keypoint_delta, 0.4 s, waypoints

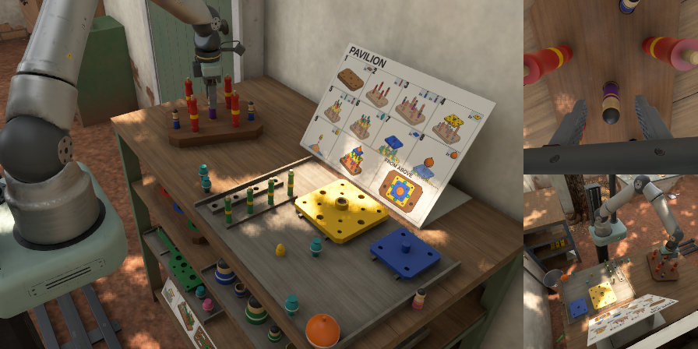R -142 580 1163, 0 100 0, 23 0 -97, 56. Base. Camera 1533, 0 59 81, 100 0 0

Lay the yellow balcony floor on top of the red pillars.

R496436498491501539509501462 B500500500
